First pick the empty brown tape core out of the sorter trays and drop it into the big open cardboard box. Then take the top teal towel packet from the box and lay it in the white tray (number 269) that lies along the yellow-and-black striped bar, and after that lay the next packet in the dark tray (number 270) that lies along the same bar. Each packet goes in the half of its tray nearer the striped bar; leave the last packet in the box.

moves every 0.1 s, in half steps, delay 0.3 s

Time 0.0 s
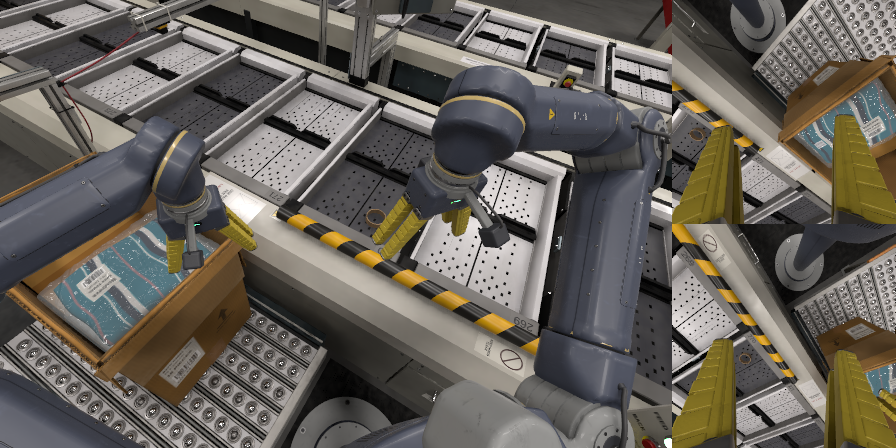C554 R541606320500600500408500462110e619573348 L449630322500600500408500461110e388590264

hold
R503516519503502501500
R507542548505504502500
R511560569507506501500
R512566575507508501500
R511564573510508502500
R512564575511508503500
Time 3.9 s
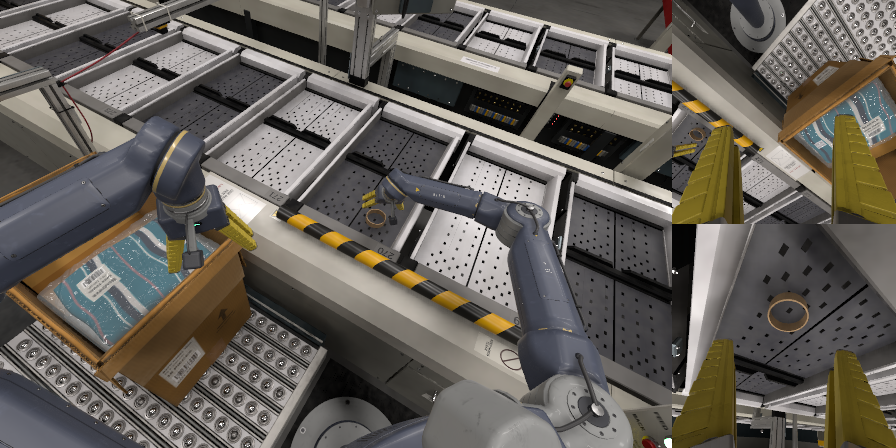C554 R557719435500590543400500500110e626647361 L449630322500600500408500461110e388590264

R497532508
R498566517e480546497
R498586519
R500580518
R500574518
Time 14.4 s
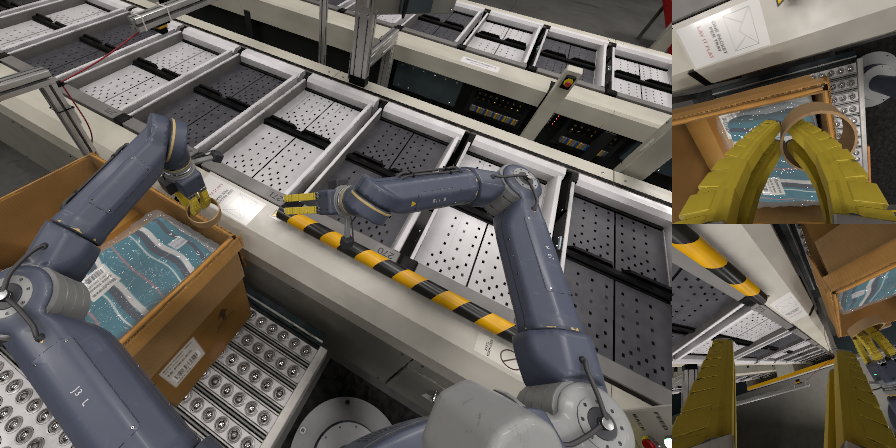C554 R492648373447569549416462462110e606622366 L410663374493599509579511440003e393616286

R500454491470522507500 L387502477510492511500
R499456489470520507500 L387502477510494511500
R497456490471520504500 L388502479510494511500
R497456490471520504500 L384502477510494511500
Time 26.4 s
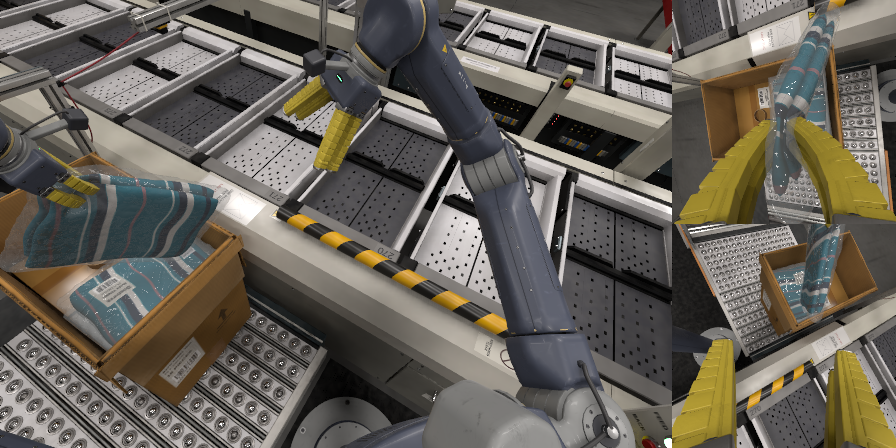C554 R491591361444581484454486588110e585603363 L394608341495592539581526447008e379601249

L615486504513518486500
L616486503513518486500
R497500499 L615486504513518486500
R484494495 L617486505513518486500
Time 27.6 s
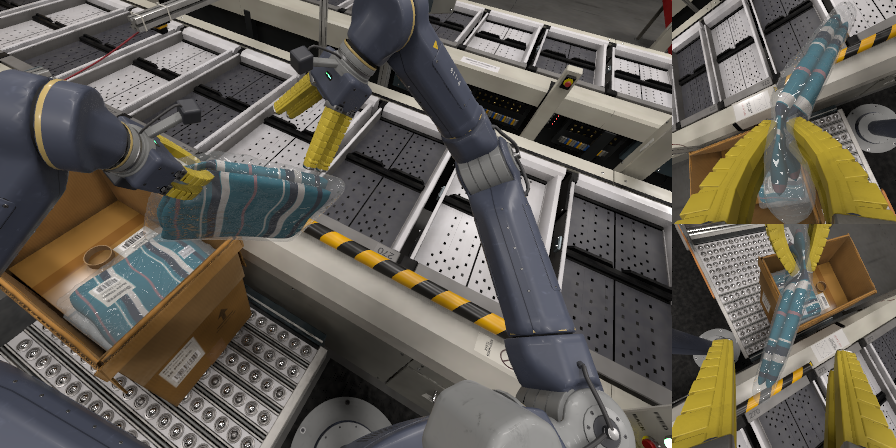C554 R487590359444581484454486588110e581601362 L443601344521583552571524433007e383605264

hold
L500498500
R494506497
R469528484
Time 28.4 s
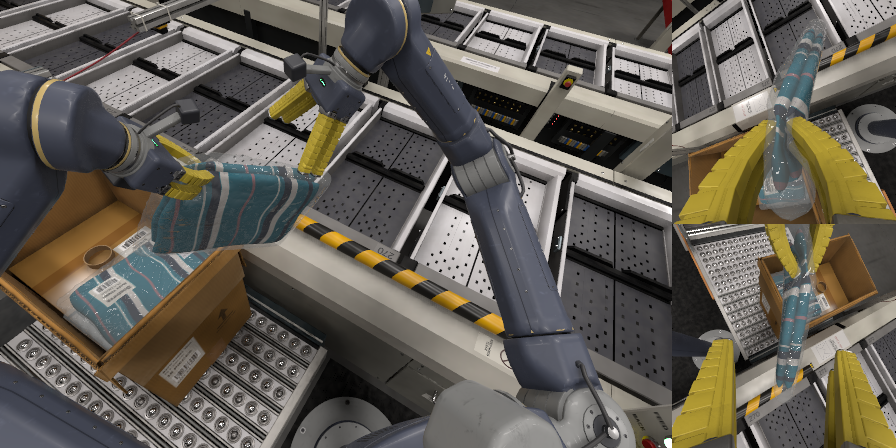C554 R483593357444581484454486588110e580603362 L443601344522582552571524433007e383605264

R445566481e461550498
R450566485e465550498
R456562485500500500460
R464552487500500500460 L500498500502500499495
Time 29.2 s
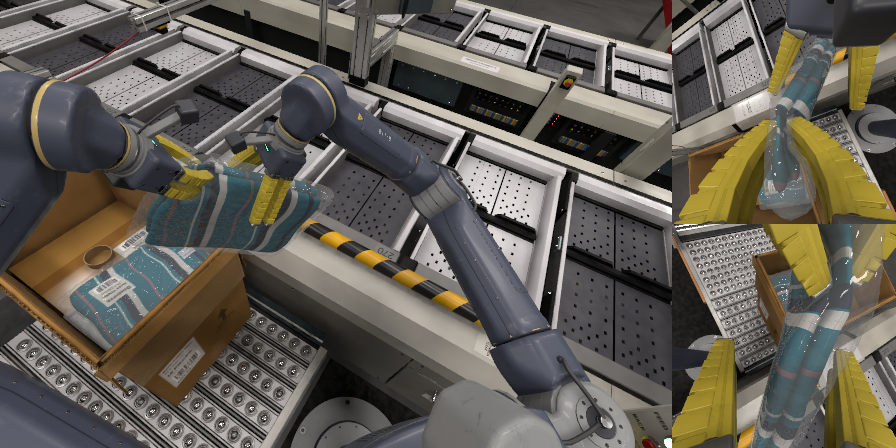C554 R460619348444582484454486588099e562623361 L443601344522582553571524433006e383605264

R502500499501500502460
R500500500500500500490
R500500500500500500490
R500500500500500500490
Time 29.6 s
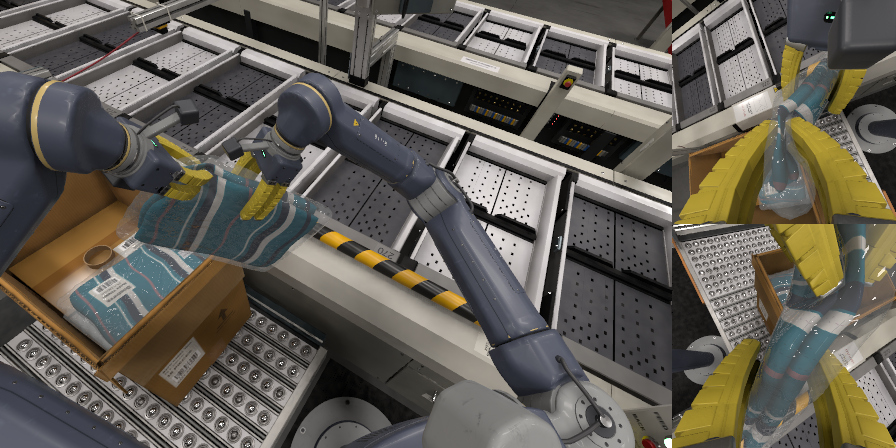C554 R460620348444581484454486588047e562624361 L443601344522582553570524433004e383605264

R500500500500500500490
R500500500500500500490
R499500498500500500490
R500500500500500500490
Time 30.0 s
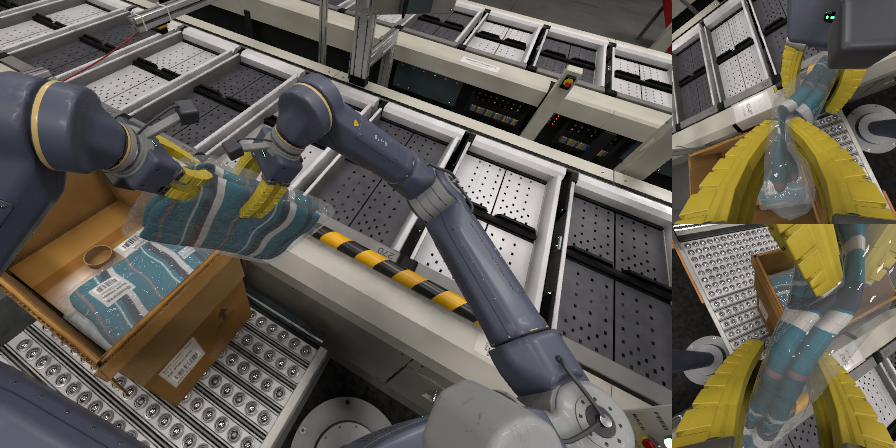C554 R460620348444581484455486588051e562624361 L443601344522582553570524433004e383605264

R500500500500500500490
R500500500500500500490
hold
R502500499500498500490
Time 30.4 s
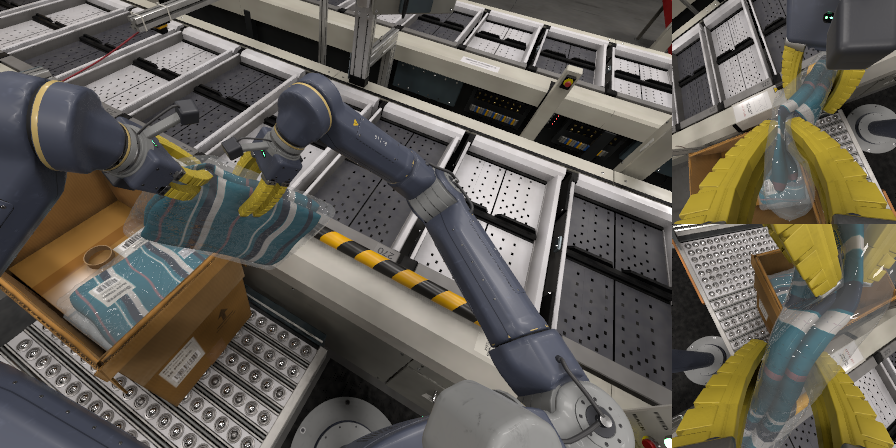C554 R460620348444581484455486588043e562624361 L443601344522582553570524433004e383605264

R502500499500498500490
R500500500500500500490
R499500498500500500490
R499500498500500500490
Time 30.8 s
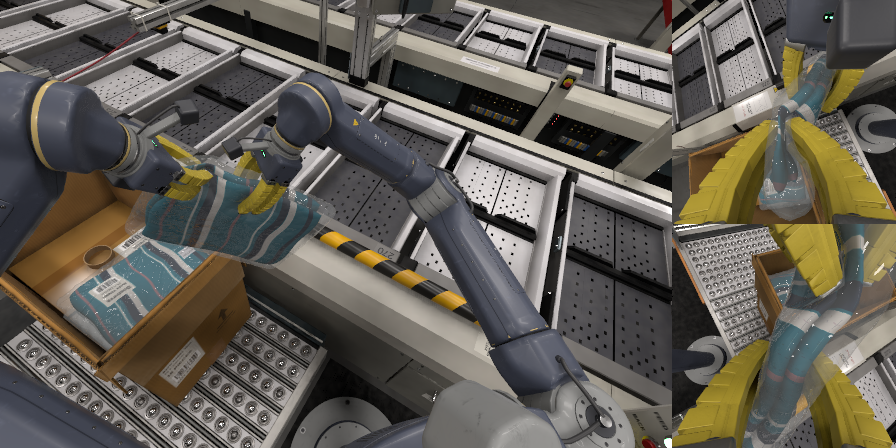C554 R460620348444581484454486588030e562624361 L443601344522582553570524433004e383605264

R502500499500500500490
R500500500500500500490 L500498500500500500540
R500500500501500502491 L500498500500500500540
R500500500501500502493 L499496498500500500540
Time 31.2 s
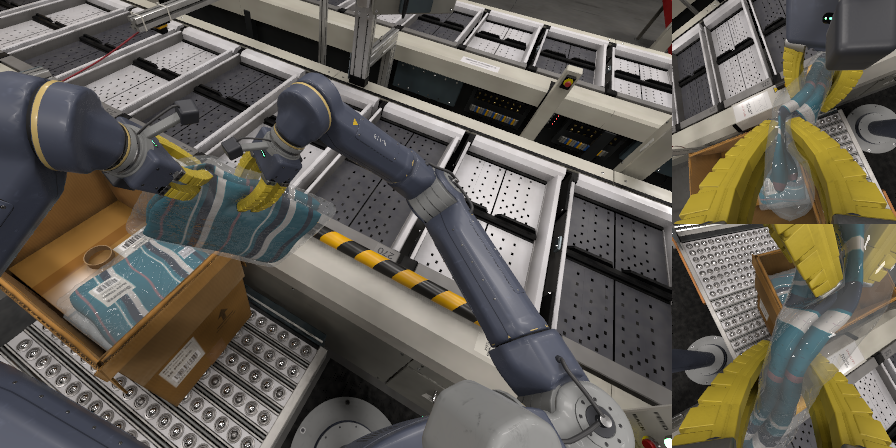C554 R460620348444581484454486588018e562624361 L443601344522582553570524433004e383605264

L498494496500498500540
L498492496502498499540
L497490495502500499540
L492482484500500500540
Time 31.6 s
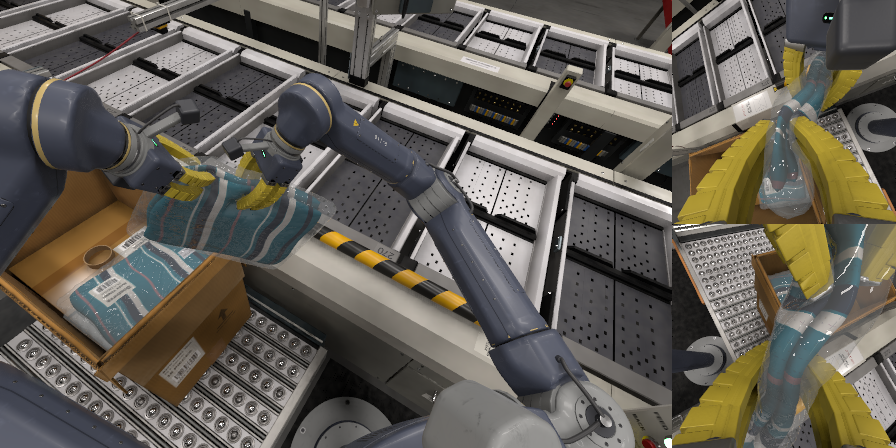C554 R460620348444581484454486588010e562624361 L443600344521583552570524433031e383604264

L479466464500500500539
L465454446500500500530
L454456436
R508496507 L449466432500500500514
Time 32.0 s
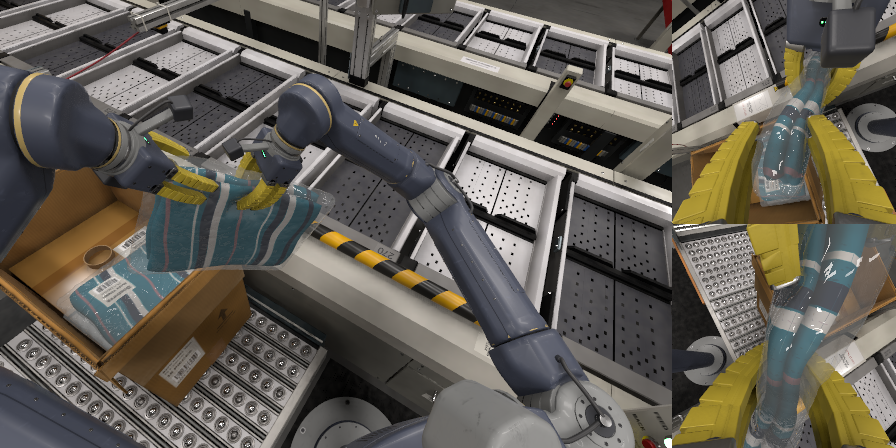C554 R460620348444581484454486588010e562624361 L441596340521582553570524433072e382603261

R528496528500500500500 L441478429
R548496549502500499500 L434492428498500501511
R564498564505502497500e557496515 L431508437496498502500
R572500564511506494500 L429526446496496505503
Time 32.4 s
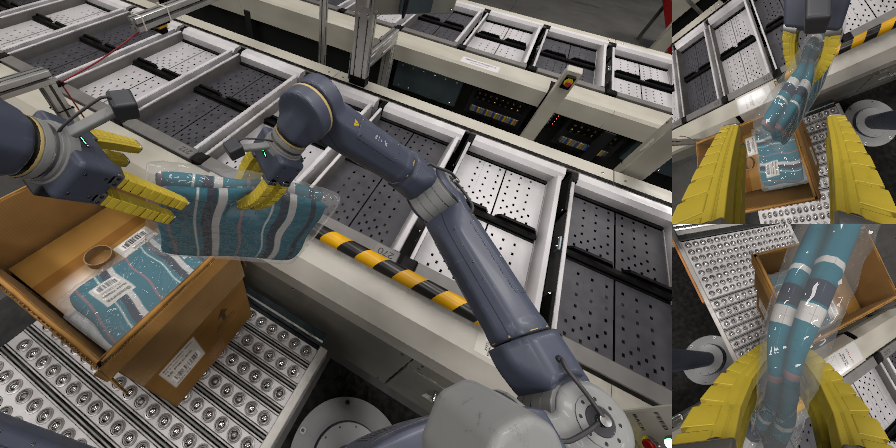C554 R462620350444581484454486588010e564624362 L430589326521582553570525434100e378601247

R576500564516510492500 L432540461495492507500
R582498568523512488500 L434554473493490508500
R588498569527512486500 L435570484490488512500
R589498569528514485500e576466503 L432582490489486514500
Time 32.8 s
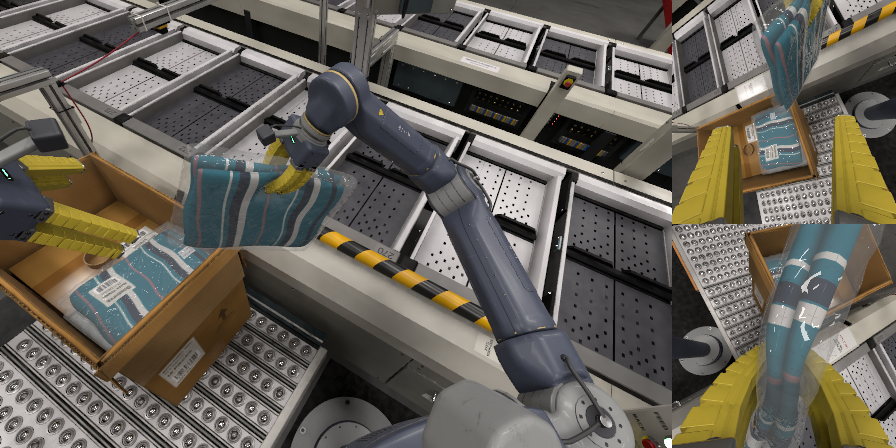C554 R476621363446584492457481588010e577622365 L416593315518584552572525435110e375606233

R589500569528514485500 L433586496489486514500
R588500569528514485500 L435586500489486514500
R588500569528514485500 L436588499489484514500
R578498559525514487500 L436588499489484514500
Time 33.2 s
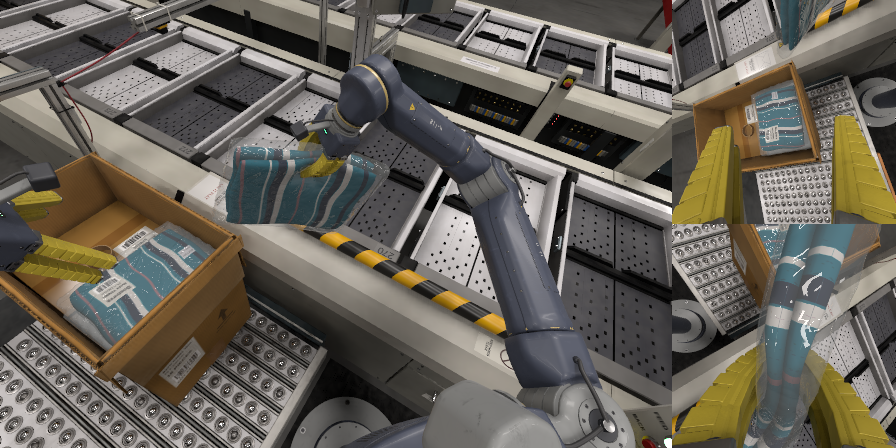C554 R494621378455588514463468587010e593615365 L402609312506588547575527440110e373613223

R547496534516508492500 L435586500489484514500
L435586500489486514500
L434586498489486514500
L443576498491486514500
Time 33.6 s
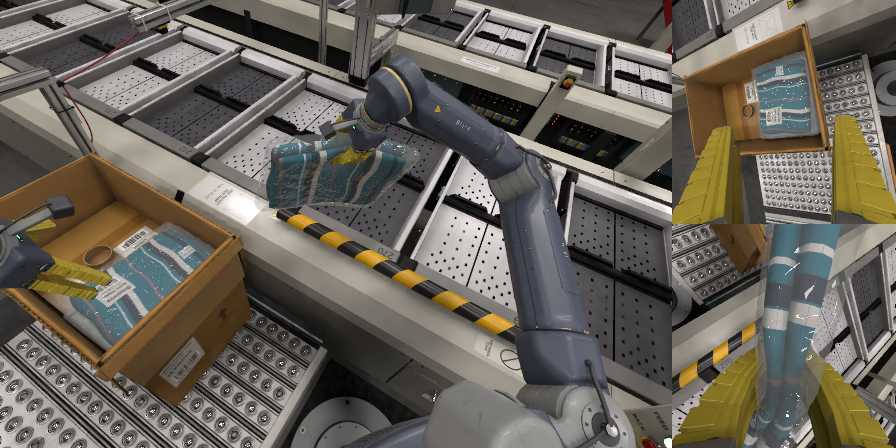C554 R509621390464588532467456584010e606609364 L389628312493591540579530446110e372619218

L468544499
hold
L499500498
hold
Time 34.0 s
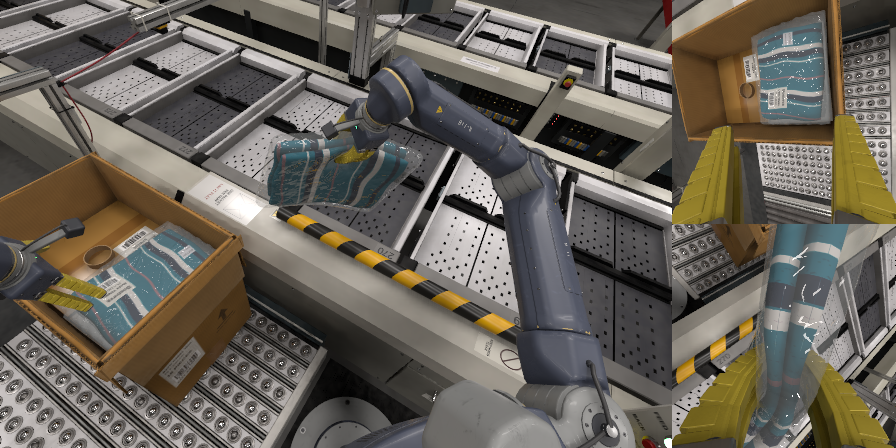C554 R509621390465588532467456583010e606609364 L378642312482592534580533451110e372622215

hold
hold
hold
R500496500
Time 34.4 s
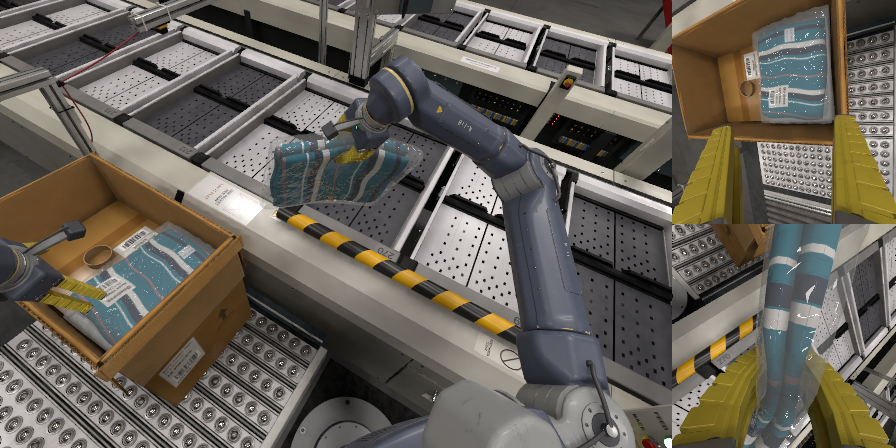C554 R509621390465588532467456583010e606609364 L378642312482592534580534451110e372623215

hold
hold
hold
hold
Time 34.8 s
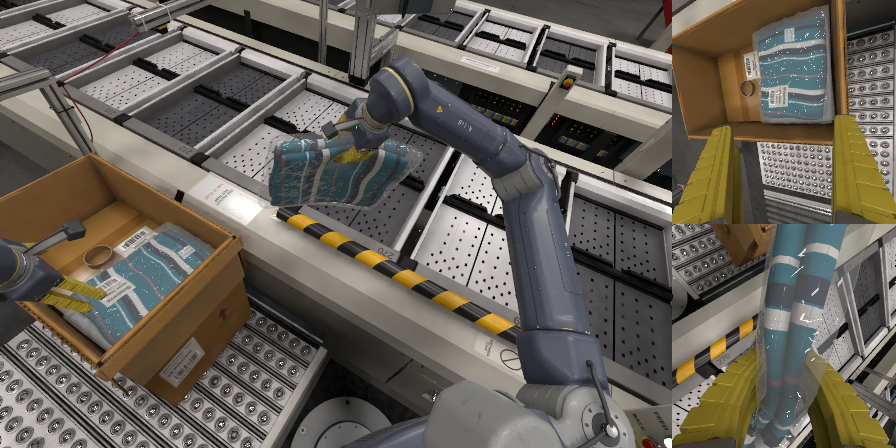C554 R509621390465588532467456583010e606609364 L378642312482592534580534451110e372623215

hold
hold
hold
R543512505499510503500e536518500
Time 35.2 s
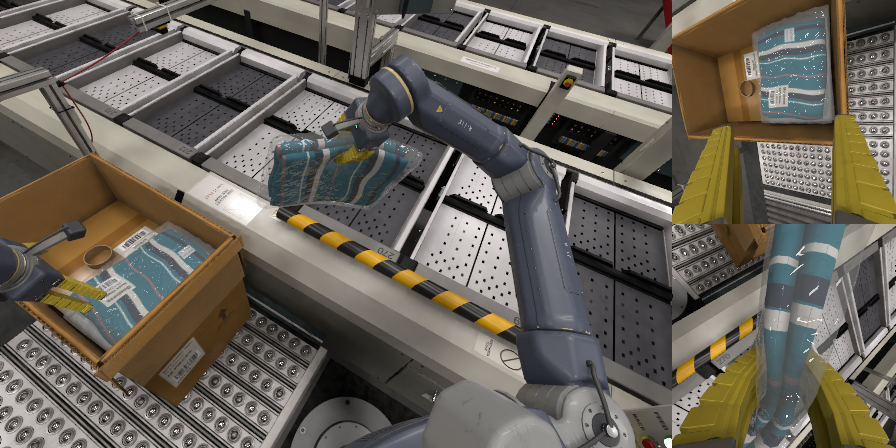C554 R509621390465588532467456583010e606609364 L378642312482592534580534451110e372623215

R584528510499518503500e572532496
R608536516499522503500e594538490
R605536516498522501500e589532485
R602534515498522501500
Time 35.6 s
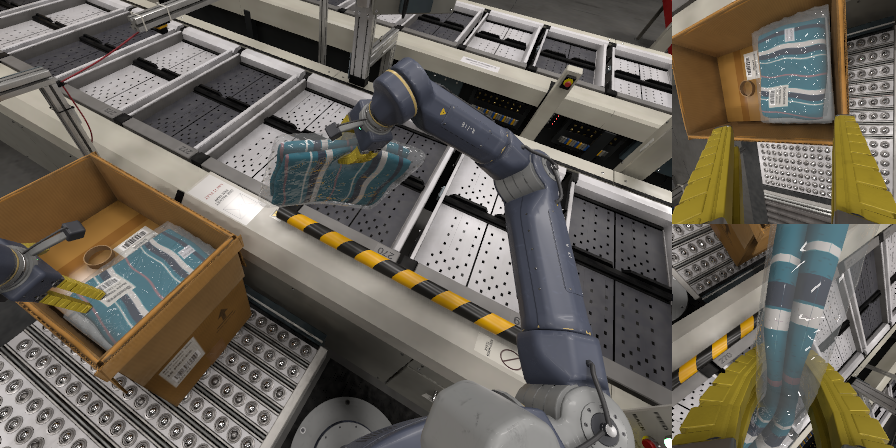C554 R517624391466588534472456585010e613612364 L378642312482592534580534451110e372623215

R605534516498522501500
R603534516498520501500
R598534515498520501500
R599534514499520503500
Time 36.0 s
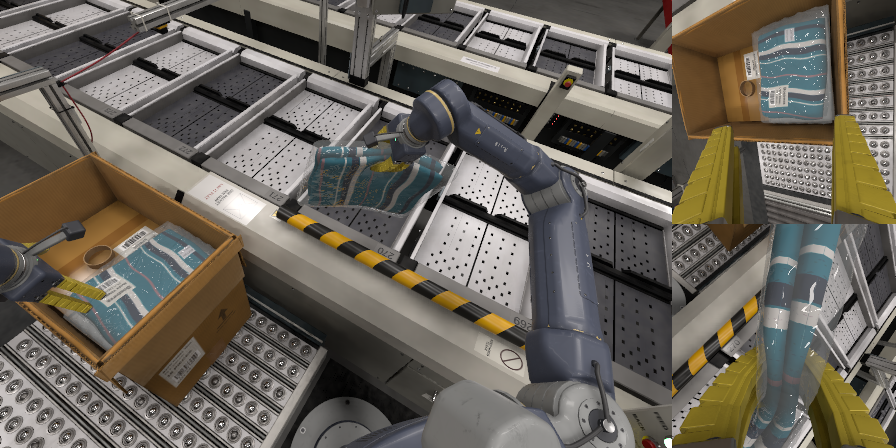C554 R539631394470587538487456589010e632619360 L378642312482592534580534451110e372623215

R604534514499520503500e579532461
R607536515500520500500e579532457
R606536513500520500500e575528454 L500506504
R603536512498520501500 L501538520496498502500
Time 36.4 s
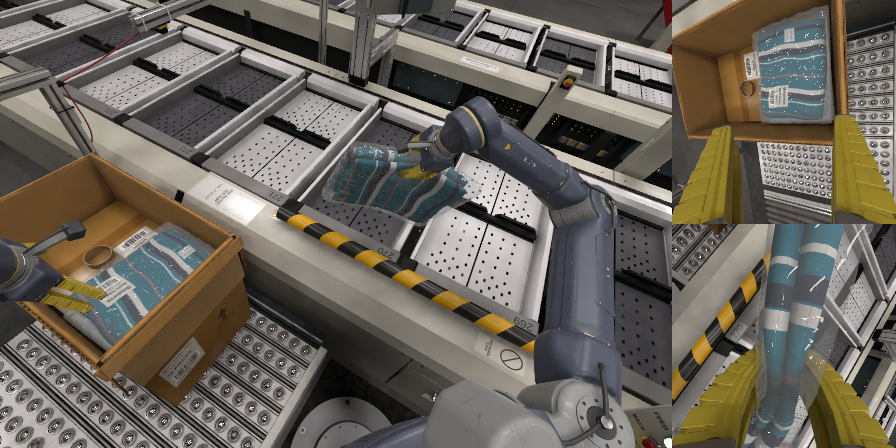C554 R560639397475587541500457590010e649626353 L378642312482592534580534451110e372623215

R600534511498518501500 L505574536495498503500
R599536514500518500500 L507594548495498503500
R600536511500518500500 L507596548496498505500
R603536512500518500500 L506596546496498505500
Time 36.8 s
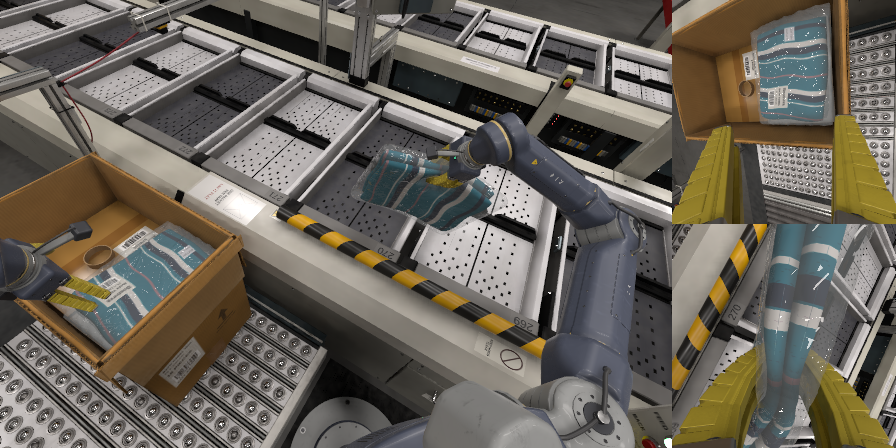C554 R581647400480588544513458590010e665631343 L378650316481593532580534451110e371624218

R603536512500516500500 L507598548496498505500
R607538510500516500500 L506598546495498503500
R609538511500518500500 L507596544e503522546
R607538510500518500500 L511596539499500503500
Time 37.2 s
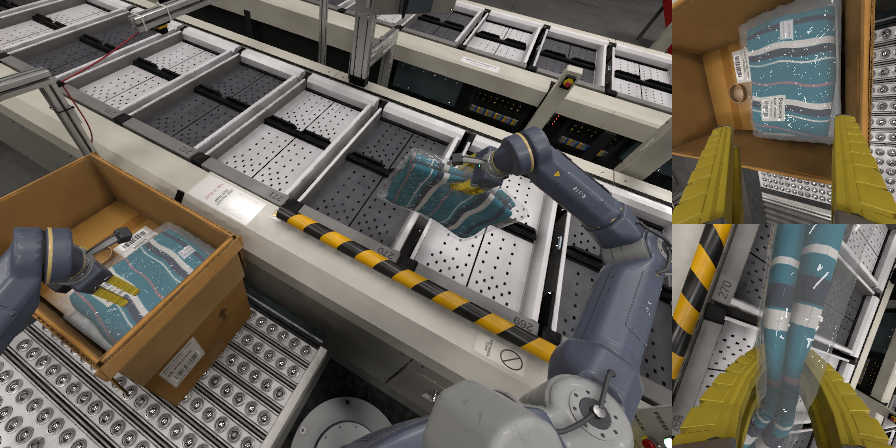C554 R602655403485588545524459588010e677634331 L379670326478593528580534451110e371629227

R604536509500516500500 L513596534499498503500
R602536510500516500500 L517598529
R602536510500516500500 L517598525
R602536510502516499500 L511592512
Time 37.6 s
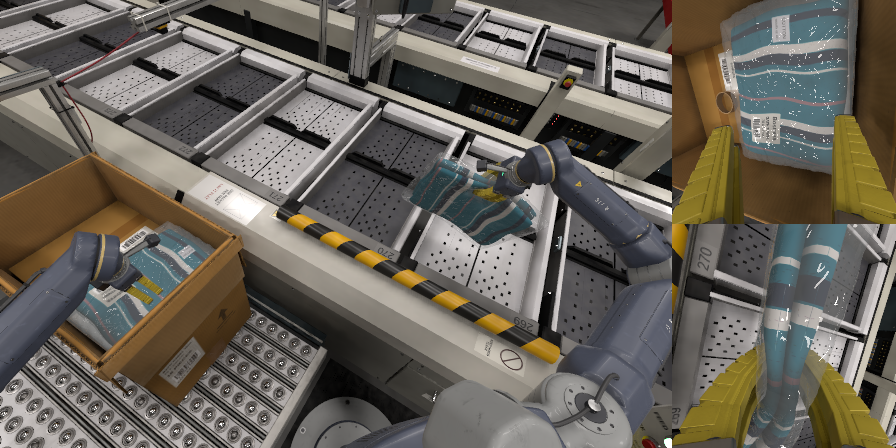C554 R624663405491588546534459585009e687636319 L381690334476594525580534451110e372635236

R601538508502516499500 L503582501
R588546509500514500500 L493558499
R571556506500512500500 L486538503
R549570504500508500500 L472520515
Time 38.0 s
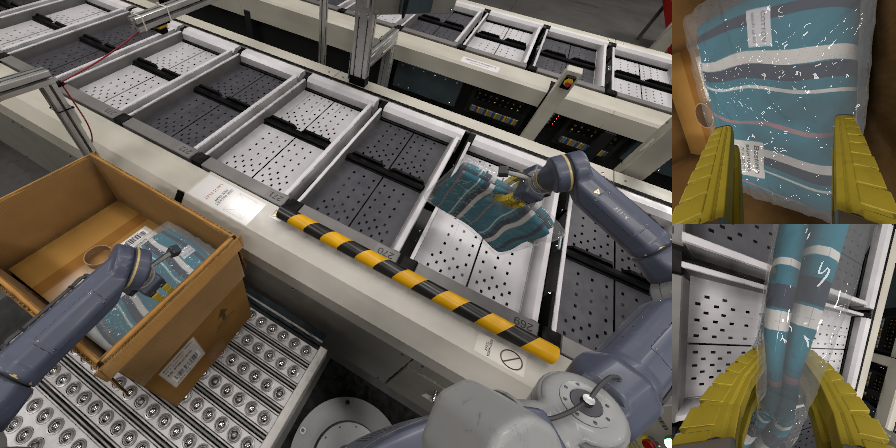C554 R646672408496588547544459580009e694635309 L384709337476594525580534451110e374642241

R530578500502506499500 L458508524
R508584494 L446502530
R494586485 L442502532
R484580474 L445502528
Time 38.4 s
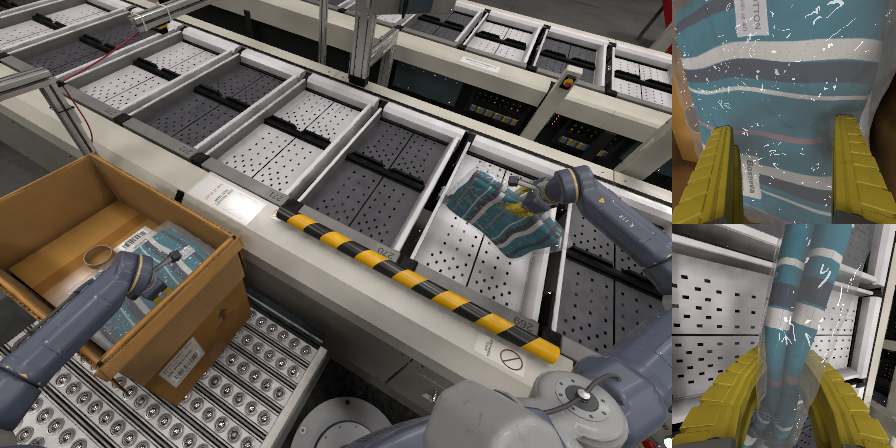C554 R657686409499589546549460578009e696636304 L379714340476594525581533451110e374645242

R479576464 L453500527
R472572454 L467492519
R470568446 L480478510
R469566444 L495450496
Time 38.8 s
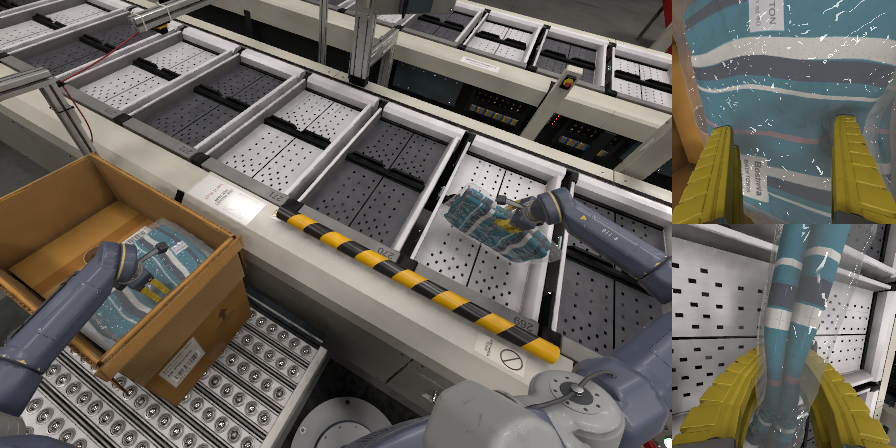C554 R655703404500588547549459577009e697638302 L369714346477594525581532451110e375645246

R471566448 L508426480
R472564454497500504500 L514428448
R473566457 L515442420
R478568462495498503500 L515462402
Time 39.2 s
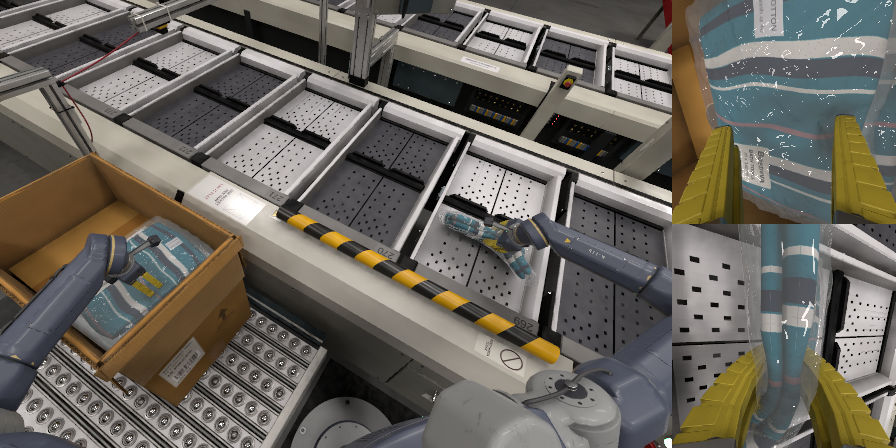C554 R648717393500588547549459577009e698638300 L367705345476594525581533451110e374641245

R482568469495498503500 L515478398
R485570472495500503500 L511496395
R486566473496500505540 L508508399
R491540482497500504540 L506508434
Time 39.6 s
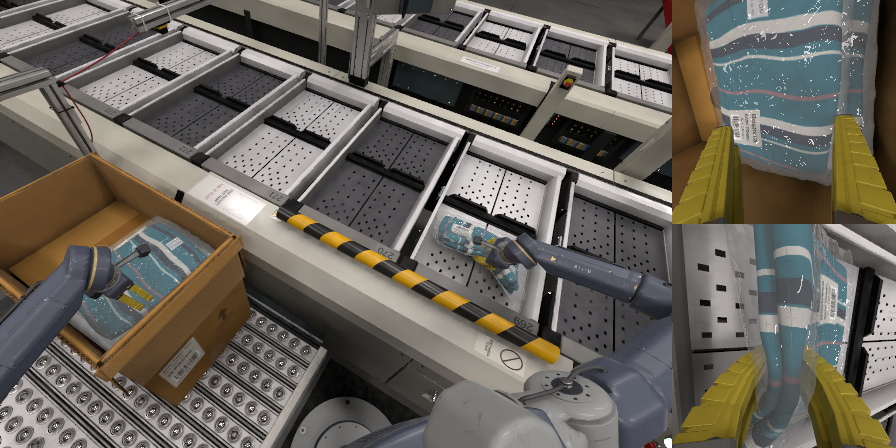C554 R644731386498589545549462578009e697642301 L371697327475593526580535451110e371636227

R496512493498500501540 L504502473
R498496501498500501540 L501500497
R500494500498500501540
R502492499500500500540
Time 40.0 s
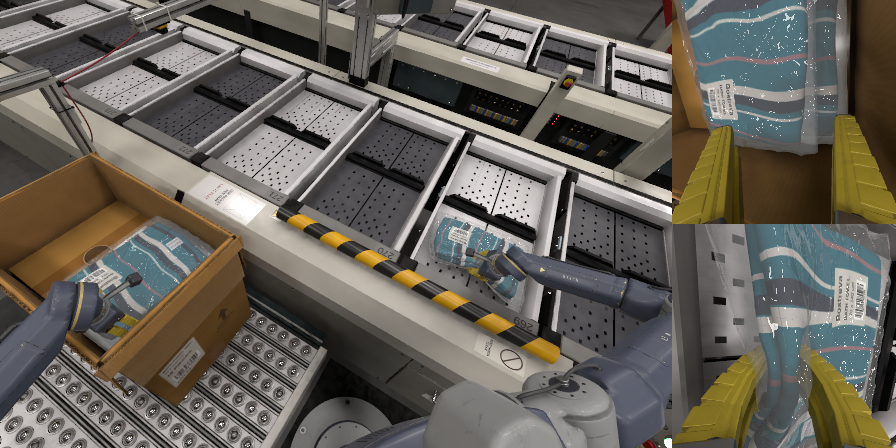C554 R642740382497590544550464579008e696645302 L372698313475593526580535451110e372635214

R500490500500500500529
R501486502
R500482500
R500472500
